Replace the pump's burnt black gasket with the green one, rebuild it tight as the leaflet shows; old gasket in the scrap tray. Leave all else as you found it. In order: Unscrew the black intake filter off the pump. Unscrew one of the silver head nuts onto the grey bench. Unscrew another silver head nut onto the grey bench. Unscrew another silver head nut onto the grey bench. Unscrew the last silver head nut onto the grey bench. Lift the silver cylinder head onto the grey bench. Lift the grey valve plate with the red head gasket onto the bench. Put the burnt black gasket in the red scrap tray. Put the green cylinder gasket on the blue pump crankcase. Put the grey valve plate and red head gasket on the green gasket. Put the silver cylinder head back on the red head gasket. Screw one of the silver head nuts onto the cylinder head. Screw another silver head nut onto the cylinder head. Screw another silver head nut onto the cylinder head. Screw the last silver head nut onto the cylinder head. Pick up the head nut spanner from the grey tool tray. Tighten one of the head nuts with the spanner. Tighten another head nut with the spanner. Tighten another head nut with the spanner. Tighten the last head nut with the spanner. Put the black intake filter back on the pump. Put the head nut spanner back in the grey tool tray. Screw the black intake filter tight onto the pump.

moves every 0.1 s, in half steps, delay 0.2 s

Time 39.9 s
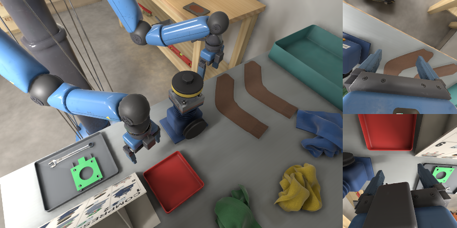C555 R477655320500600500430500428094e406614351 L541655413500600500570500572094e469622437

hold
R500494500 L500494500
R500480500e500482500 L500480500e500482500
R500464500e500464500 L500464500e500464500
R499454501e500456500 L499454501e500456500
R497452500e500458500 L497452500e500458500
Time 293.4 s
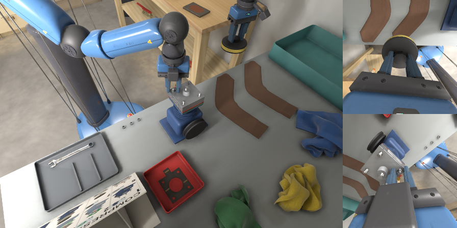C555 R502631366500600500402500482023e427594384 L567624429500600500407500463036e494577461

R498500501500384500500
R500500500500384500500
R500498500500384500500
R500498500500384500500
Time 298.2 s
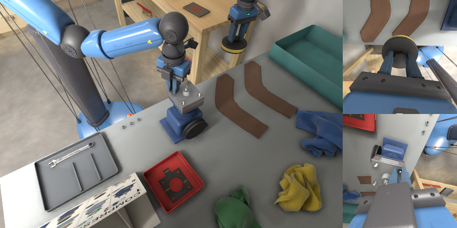C555 R502631365500600500430500571012e427594384 L567624429500600500407500463036e494577461

hold
hold
hold
hold
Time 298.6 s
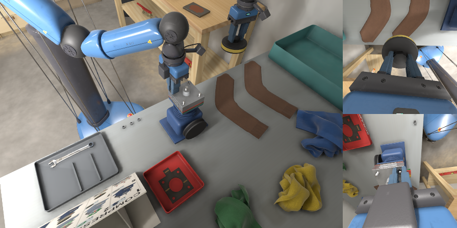C555 R502631365500600500444500583012e427594384 L567624429500600500407500463036e494577461

R498500501500498500511
hold
R498500501500500500500
hold
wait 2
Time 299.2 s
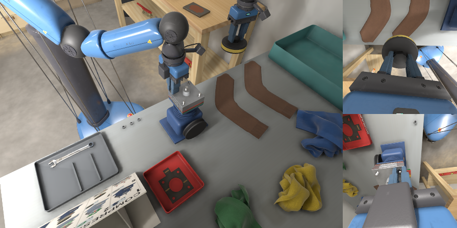C555 R502631366500600500444500583020e427594384 L567624429500600500407500463036e494577461

R500498500500474500500
R500498500500426500500
R500500500500394500500
R500500500500384500500
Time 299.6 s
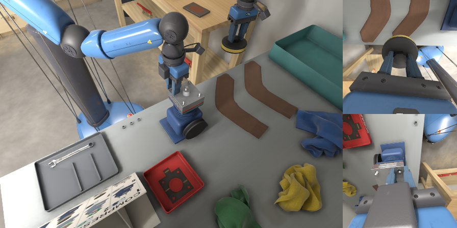C555 R502631366500600500431500573023e427594384 L567624429500600500407500463036e494577461

R500498500500384500500
R498498501500384500500
R498498501500384500500
R500500500500384500500
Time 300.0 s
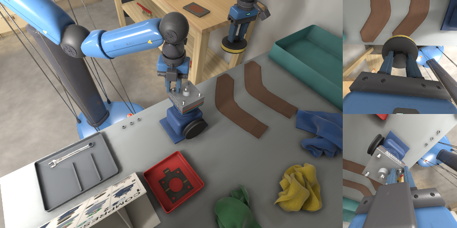C555 R502631366500600500400500493023e427594384 L567624429500600500407500463036e494577461

R500500500500384500500
R497500499500384500500
R497498499500382500500
R500498500500382500500
